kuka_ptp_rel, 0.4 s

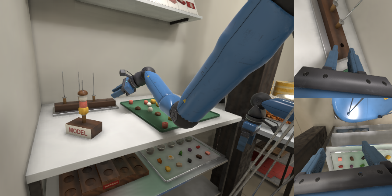R joints 5 -44 141 0 -93 -5, 192 -224 756, 7 0 -100, 0 100 0, 94. L joints -14 28 86 -40 -72 -101, 730 196 931, 70 46 -54, 71 -53 47, 28. Torso joints 599. Camera -2 560 1129, 75 -61 -26, -62 -78 6

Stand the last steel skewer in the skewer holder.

R: PTP_REL {A1 0.08, A2 -0.01, A3 0.00, A4 0.01, A5 0.01, A6 -0.08}
L: PTP_REL {A1 -2.40, A2 -0.55, A3 3.22, A4 4.22, A5 -3.60, A6 13.38}
